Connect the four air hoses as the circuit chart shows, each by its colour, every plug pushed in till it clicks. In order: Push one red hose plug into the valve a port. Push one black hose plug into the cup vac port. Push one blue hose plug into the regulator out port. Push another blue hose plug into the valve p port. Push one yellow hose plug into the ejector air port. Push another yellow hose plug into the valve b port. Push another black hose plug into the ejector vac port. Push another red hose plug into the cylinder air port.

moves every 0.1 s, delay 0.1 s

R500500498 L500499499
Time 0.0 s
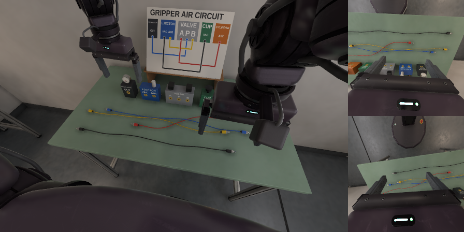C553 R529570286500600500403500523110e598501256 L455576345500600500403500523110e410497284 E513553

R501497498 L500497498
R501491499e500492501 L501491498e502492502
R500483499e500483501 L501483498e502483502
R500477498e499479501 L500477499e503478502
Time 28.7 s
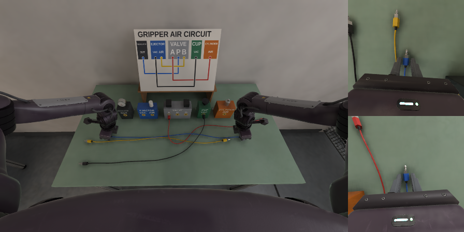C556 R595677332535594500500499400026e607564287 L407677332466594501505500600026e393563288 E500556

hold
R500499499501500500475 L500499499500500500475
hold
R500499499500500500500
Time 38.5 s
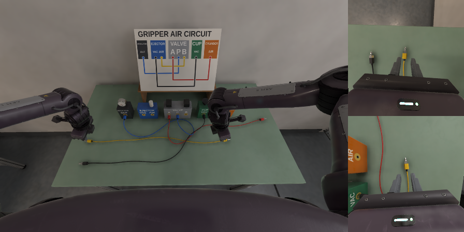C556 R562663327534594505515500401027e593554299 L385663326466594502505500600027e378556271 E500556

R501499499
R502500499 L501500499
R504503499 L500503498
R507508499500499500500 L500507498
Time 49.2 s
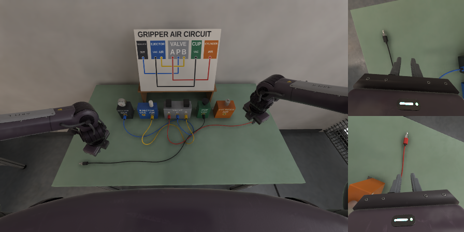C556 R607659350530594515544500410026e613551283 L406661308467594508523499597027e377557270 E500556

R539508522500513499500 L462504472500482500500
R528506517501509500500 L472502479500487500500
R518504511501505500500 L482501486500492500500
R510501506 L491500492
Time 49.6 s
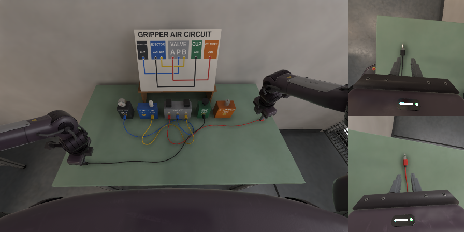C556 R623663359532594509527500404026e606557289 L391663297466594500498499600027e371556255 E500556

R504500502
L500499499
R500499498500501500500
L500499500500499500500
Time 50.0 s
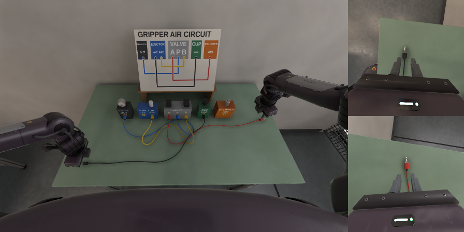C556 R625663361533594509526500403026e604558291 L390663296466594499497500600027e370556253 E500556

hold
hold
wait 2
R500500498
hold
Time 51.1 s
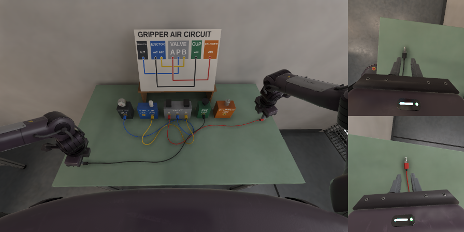C556 R625664360533594509525500403026e604559291 L390664296466594499496500600027e370556254 E500556

R513516501 L496517496
R512517501 L496518496
R510515501501501499500 L496516497
R508513500 L496514498500500500500e503503509
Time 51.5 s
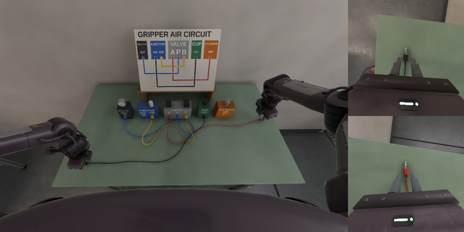C556 R630670361532594508525500403026e601564293 L388671295466594499496500600027e371558255 E500556

R506512500500500500500 L496512498e504502510
R504510499 L497509499
R502507500 L497507499
R502503499
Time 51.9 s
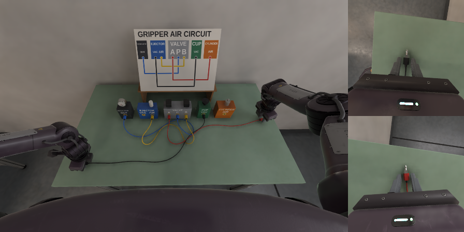C556 R633676362533594508525500403026e596570294 L387676295466594499496500600027e372558257 E500556

L500500499
hold
R500499497500500500475 L500499499500500500474
hold
hold
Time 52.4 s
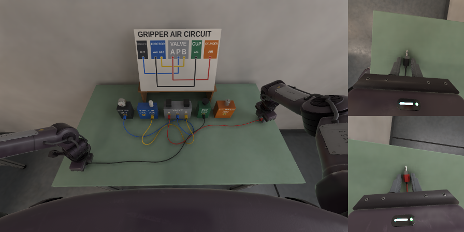C556 R633677362533594508525500403026e595571295 L386677295466594499496500600027e372559258 E500556

hold
hold
hold
hold
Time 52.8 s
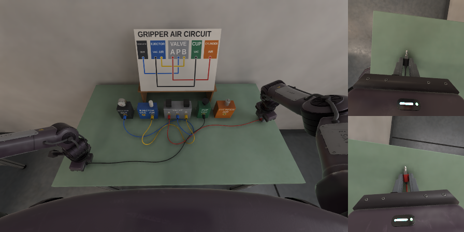C556 R634677362533594508525500403016e595571295 L386677295466594499496500600016e372559258 E500556

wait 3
L500500499
hold
hold
R498494498 L501495499
R497489497 L503488500
R493482495500498500500 L511480505500503500500
R487478493500496500500 L520474510500508500500
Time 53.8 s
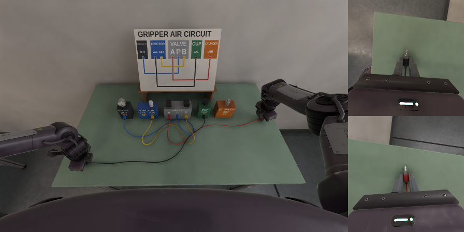C556 R633675362533594508525500403016e597569294 L387675295466594499496500600016e372558256 E500556

R476476490500490500500 L531474517500516500500
R467478486500483500500 L539478523500522500500
R463482484500480501500 L541484526500524500500
R462487484500478501500 L540490526500525500500e516499532
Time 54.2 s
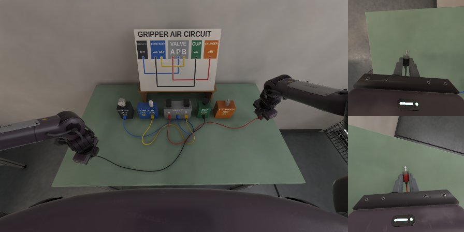C556 R623665358532594514540500408016e608557287 L400664303467594506519500598016e373557262 E500556

R462491485500477500500 L540495525500526500500e518499532
R462495485500478500500 L539498525500526500500e516500529
R463498484500478500500 L538499525501526500500e516501525
R463499484500477500500e507502489 L538499524501526499500e517500522
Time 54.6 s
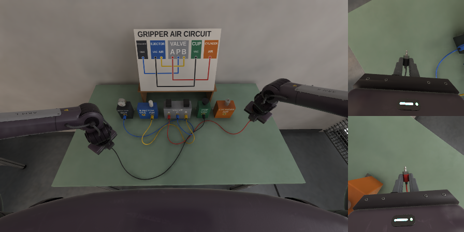C556 R606661352525594524568500427016e615552280 L417661315471594518555501583016e380556275 E500556

R463499484500477501500e508507488 L539499524500526499500
R464500484500478501500 L539499524500525500500
R464500485500478500500 L541499523500525500500
R464500488500478500500 L541500524500526499500
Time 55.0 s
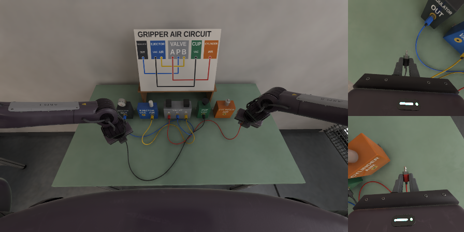C556 R590661345515594531589500455016e618553275 L434661326481594528583501555016e388556285 E500556

R468503496500479500500 L536502527501525499500
R475508504500480500500 L529506529501523499500
R484511511500483500500 L520510530500520500500
R491511516500487501500 L511511529500517500500e513502510
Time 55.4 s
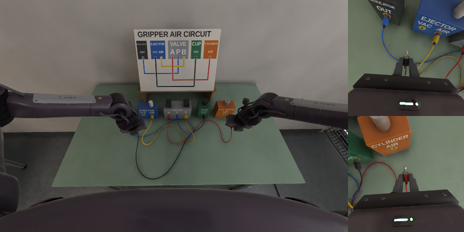C556 R576663343505594534599500486016e617554277 L451663338493594533598500520016e396557292 E500556

R496508515500492501500 L504509521501511499500e509501506
R498504509500495500500 L500505513501506499500
R499501503 L499502504
hold
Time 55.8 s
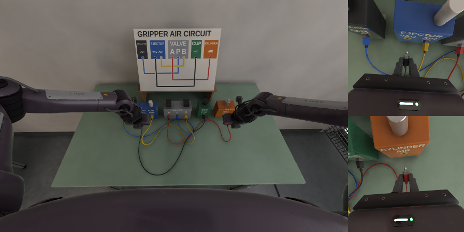C556 R573667349499594534600500501016e614555280 L454667348500594534600500502016e400557295 E500556

L499499498500500500500
hold
hold
hold
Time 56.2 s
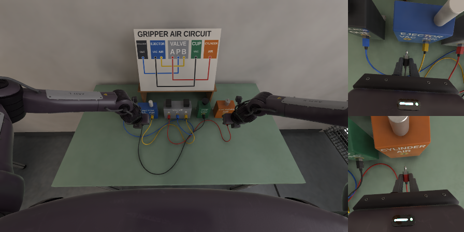C556 R574667349499594534600500501016e614555281 L454667348500594534600500501016e400558295 E500556

hold
R499499500
hold
hold
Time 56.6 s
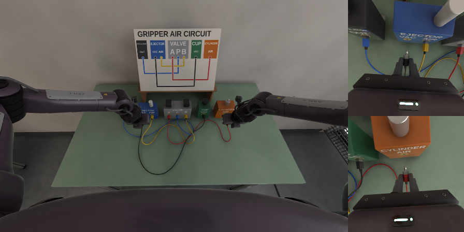C556 R573667350499594534600500501016e614556281 L454667348500594534600500501016e400558295 E500556

hold
R500499504e494499507 L499500504
R500499510e492498510 L499500510
R500499514 L499500513
R500499515 L499500514
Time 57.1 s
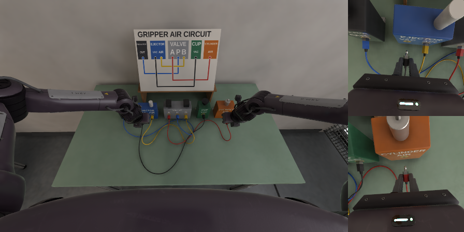C556 R573668352499594534600500501016e612555283 L454668351500594534600500501016e401558296 E500556

R499499514 L499499513
R499499512 L499499511
R499498511501500500500 L499499510
R500498512 L500500512
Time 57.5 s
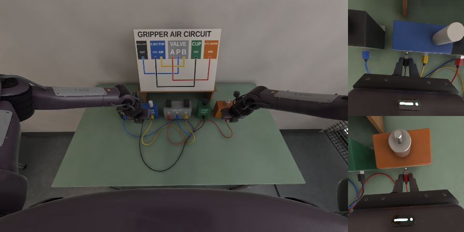C556 R574668358500594534600500501016e609556286 L453668357500594534600500501016e403558297 E500556

R500498514 L500500514
R500498514 L500500514
hold
hold
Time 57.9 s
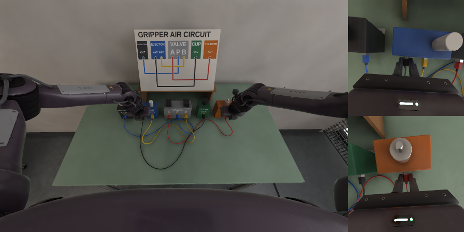C556 R574668363499594533600500502016e607557291 L453668361500594533600500501016e406559301 E500556

R500499505 L500500505
R500499501 L500500501
R500499498 L500500498
R500498496 L500499496
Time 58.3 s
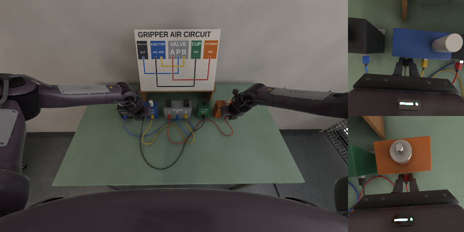C556 R574668362499594534600500501016e607557289 L453668361500594533600500501016e405559299 E500556

L500499496
hold
hold
R500498497500500500514 L500499496500500500515
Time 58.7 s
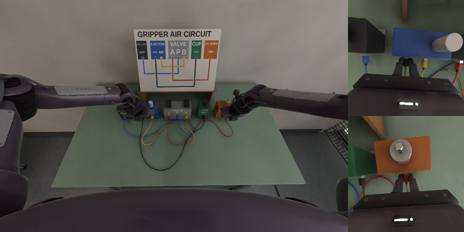C556 R574668360499594534600500501016e608556286 L453668359500594534600500501016e404559297 E500556

R500498497500500500511 L500499496500500500510
hold
hold
R500499498
hold
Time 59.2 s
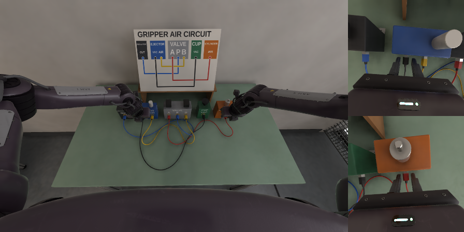C556 R574667360499594534600500501027e609556286 L453668358500594534600500501026e404559297 E500556

R499498498 L500498499
R499494496 L500494496
R500487492 L499487492
R500479486 L499479487
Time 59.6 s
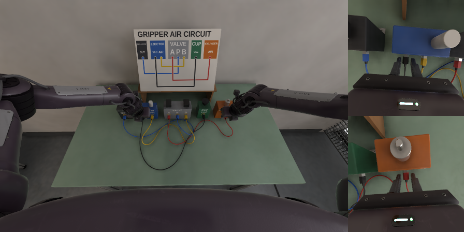C556 R574667359499594534600500501027e609556285 L454667357500594534600500501026e403558297 E500556

R499472481 L498472481
R499466476 L497467474
R500463472e515484479 L495464471e482481488
R500464469 L493464470e483482487
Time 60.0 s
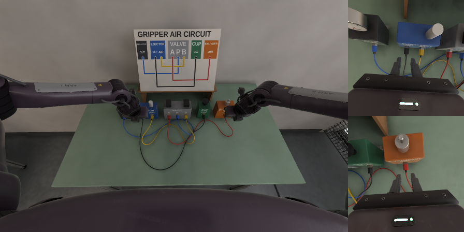C556 R574655352499594535600500501027e616551278 L453655350500594534600500501026e397552293 E500556

R500465468 L492466470e483484484
R500466468 L491466470e483485482
R500469471 L492469472
R500475476 L493475476
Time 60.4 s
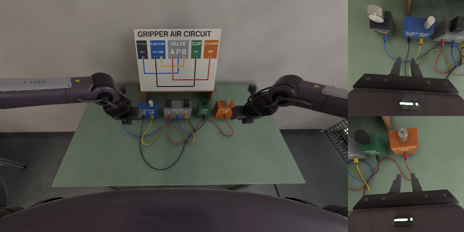C556 R574639339499594535600500501027e623546265 L450639337500594535600500501026e388544285 E500556

R500482482 L495481482
R499488489 L497488489
R499493494 L498494494
hold
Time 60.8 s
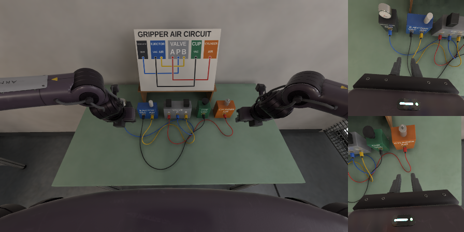C556 R574631331499594535600500501027e626546258 L448631330500594535600500501026e384541280 E500556

hold
hold
hold
hold
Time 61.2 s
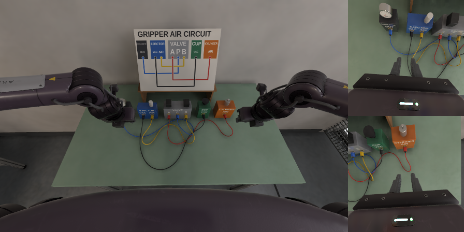C556 R574630330499594534600500501027e627546257 L448630329500594534600500501026e383541279 E500556

hold
hold
R500499499
hold
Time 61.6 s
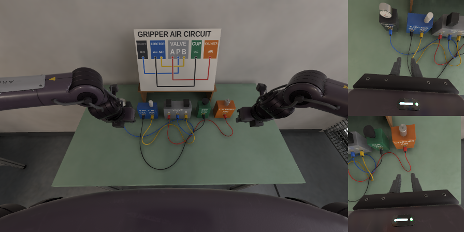C556 R574630330499594534600500501027e627546257 L448630329500594534600500501026e383541279 E500556

hold
hold
hold
hold
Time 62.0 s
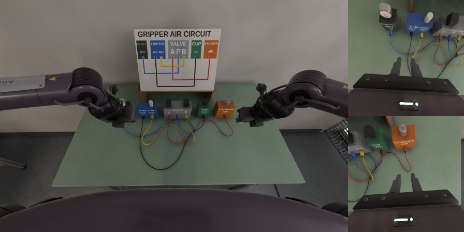C556 R574630330499594534600500501027e627546257 L448630329500594534600500501026e383541279 E500556

done
